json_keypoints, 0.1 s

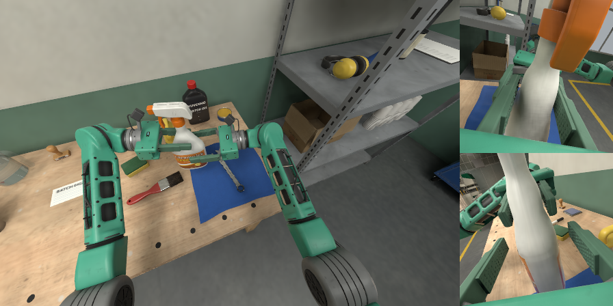R 586 39 207, 9 99 -9, 100 -9 0, 92. L 586 41 246, -6 -99 -14, -100 6 0, 47. Base. Camera 270 -15 606, 55 -12 -82, -20 -98 0
{"right": {"points": [575.4, -79.7, 217.0, 530.7, 44.5, 206.4, 642.2, 34.2, 206.8]}, "left": {"points": [593.4, 159.7, 263.2, 553.1, 43.1, 245.7, 619.8, 39.2, 245.9]}, "base": [0.0, 0.0, 0.000]}

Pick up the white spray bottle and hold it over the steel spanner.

{"right": {"points": [575.9, -79.5, 217.3, 531.2, 44.7, 206.7, 642.7, 34.4, 207.2]}, "left": {"points": [594.0, 135.7, 264.0, 555.3, 19.7, 247.6, 612.4, 14.8, 247.7]}}
